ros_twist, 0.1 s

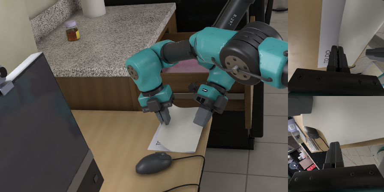R 633 -108 791, 29 66 -69, -28 -63 -72, 0. L 743 -94 793, -26 -4 -96, -95 -17 26, 2. Camera 273 873 1452, 43 -77 -47, -90 -42 -13

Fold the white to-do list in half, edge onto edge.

right_twist: {linear: {x: 0.031, y: -0.156, z: -0.010}, angular: {x: 0.00, y: 0.00, z: 0.00}}
right_gripper: {position: 0.000}
left_twist: {linear: {x: 0.000, y: 0.000, z: 0.000}, angular: {x: 0.00, y: 0.00, z: 0.00}}
left_gripper: {position: 0.000}
